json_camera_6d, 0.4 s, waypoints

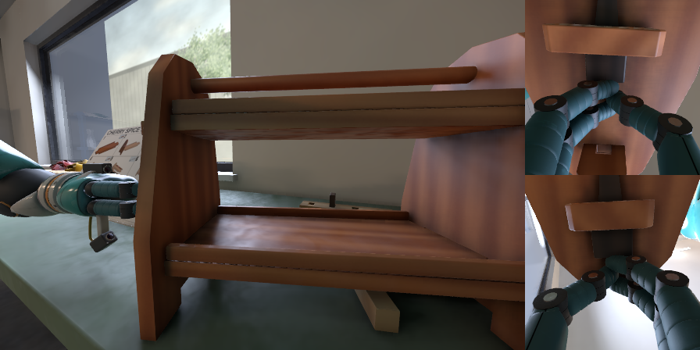R 246 -105 180, -99 -2 11, -11 10 -99, 0, tips 0 -3 144, 12 2 145, -12 3 145. L -115 25 236, 99 -1 -12, 12 -10 99, 0, tips 0 3 144, 12 -3 145, -12 -2 146. Base. Head 14 6. Camera 159, 0 -100 -10
{"right": {"position": [0.246, -0.105, 0.180], "rotation": [-0.007, 0.995, 0.104, -0.110, 0.103, -0.989], "gripper": 0.000, "thumb": [0.000, -0.003, 0.144], "index": [0.012, 0.002, 0.145], "middle": [-0.012, 0.003, 0.145]}, "left": {"position": [-0.115, 0.025, 0.236], "rotation": [0.018, 0.995, 0.100, 0.117, -0.102, 0.988], "gripper": 0.000, "thumb": [0.000, 0.003, 0.144], "index": [0.012, -0.003, 0.145], "middle": [-0.012, -0.002, 0.146]}, "base": [0.000, 0.000, 0.000], "head": [0.251, 0.100]}

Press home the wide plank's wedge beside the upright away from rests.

{"right": {"position": [0.247, -0.092, 0.183], "rotation": [0.007, 0.996, 0.094, -0.112, 0.094, -0.989], "gripper": 0.000, "thumb": [0.000, 0.006, 0.139], "index": [0.012, -0.005, 0.142], "middle": [-0.012, -0.004, 0.142]}, "left": {"position": [-0.115, 0.038, 0.239], "rotation": [-0.001, 0.995, 0.101, 0.112, -0.101, 0.989], "gripper": 0.000, "thumb": [0.000, -0.007, 0.139], "index": [0.012, 0.003, 0.142], "middle": [-0.012, 0.005, 0.142]}, "base": [0.001, 0.000, 0.000], "head": [0.250, 0.100]}
